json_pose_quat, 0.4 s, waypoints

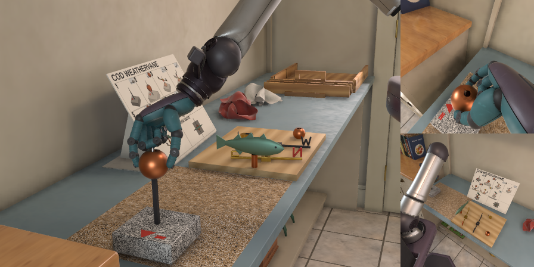R 656 166 969, 9 49 -86, 98 -18 0, 31, tips 16 14 125, 15 76 125, 6 45 63, -10 42 56, -22 41 51. Base. Camera 557 988 1257, 1 -96 -28, -100 0 -3
{"arm": {"position": [0.656, 0.166, 0.969], "rotation": [0.167, -0.742, -0.618, -0.200], "gripper": 0.031, "thumb": [0.016, 0.014, 0.125], "index": [0.015, 0.076, 0.125], "middle": [0.006, 0.045, 0.063], "ring": [-0.010, 0.042, 0.056], "little": [-0.022, 0.041, 0.051]}, "base": [0.000, 0.000, 0.000]}

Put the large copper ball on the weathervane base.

{"arm": {"position": [0.656, 0.166, 0.924], "gripper": 0.016, "thumb": [0.017, 0.035, 0.121], "index": [0.017, 0.055, 0.121], "ring": [-0.010, 0.043, 0.056], "little": [-0.022, 0.040, 0.051]}}
